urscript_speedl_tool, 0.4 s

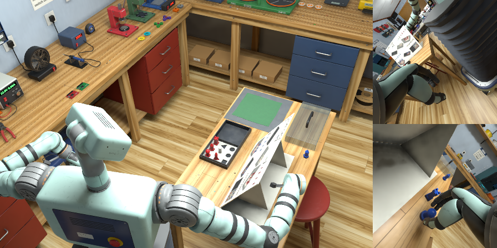R 371 1280 898, 0 100 0, 48 0 88, 30, tips 13 18 105, 18 61 105, 3 60 105. L -527 1208 980, 0 100 0, -97 0 23, 26, tips 12 -20 105, 18 -59 106, 4 -58 105. Base. Camera 1320, -4 69 72, 100 6 0

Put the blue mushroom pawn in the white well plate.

speedl(in_tool([0.001, 0.000, 0.000, 0.00, 0.00, 0.00]), a=5) # right
rq_move(203) # right
set_thumb([0.000, 0.021, 0.000]) # right
set_index([0.000, -0.016, 0.000]) # right
set_middle([0.000, -0.016, 0.000]) # right
speedl(in_tool([0.000, 0.000, 0.000, 0.00, 0.00, 0.00]), a=5) # left
rq_move(172) # left
set_thumb([0.000, 0.000, 0.000]) # left
set_index([0.000, 0.000, 0.000]) # left
set_middle([0.000, 0.000, 0.000]) # left
set_base([0.000, 0.000, 0.000])
